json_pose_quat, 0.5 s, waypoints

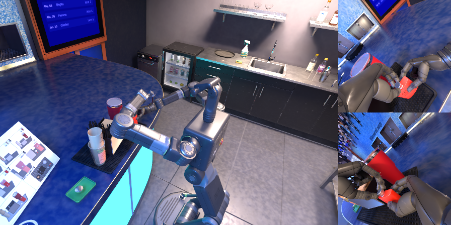R 506 4 78, -22 95 -20, 97 20 -11, 15, tips 17 30 124, 28 59 125, 7 61 125, -10 43 55, -22 42 51. L 504 24 129, 0 0 -100, -99 14 0, 10, tips 15 -33 124, 24 -61 125, 6 -54 124, -10 -44 56, -22 -42 51. Base. Camera -227 844 948, 39 -71 -59, -85 -52 7
{"right": {"position": [0.506, 0.004, 0.078], "rotation": [0.516, -0.517, -0.578, -0.363], "gripper": 0.015, "thumb": [0.017, 0.030, 0.124], "index": [0.028, 0.059, 0.125], "middle": [0.007, 0.061, 0.125], "ring": [-0.010, 0.043, 0.055], "little": [-0.022, 0.042, 0.051]}, "left": {"position": [0.504, 0.024, 0.129], "rotation": [0.001, 0.654, -0.756, 0.001], "gripper": 0.010, "thumb": [0.015, -0.033, 0.124], "index": [0.024, -0.061, 0.125], "middle": [0.006, -0.054, 0.124], "ring": [-0.010, -0.044, 0.056], "little": [-0.022, -0.042, 0.051]}, "base": [0.000, 0.000, 0.000]}

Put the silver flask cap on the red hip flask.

{"right": {"position": [0.506, 0.005, 0.078], "rotation": [0.518, -0.517, -0.578, -0.361], "gripper": 0.000, "thumb": [0.026, 0.070, 0.104], "index": [0.020, 0.039, 0.116], "middle": [0.005, 0.041, 0.114], "ring": [-0.010, 0.044, 0.055], "little": [-0.021, 0.042, 0.051]}, "left": {"position": [0.507, 0.024, 0.127], "rotation": [0.001, 0.341, -0.940, 0.002], "gripper": 0.000, "thumb": [0.015, -0.046, 0.121], "index": [0.023, -0.053, 0.122], "middle": [0.006, -0.051, 0.123]}}
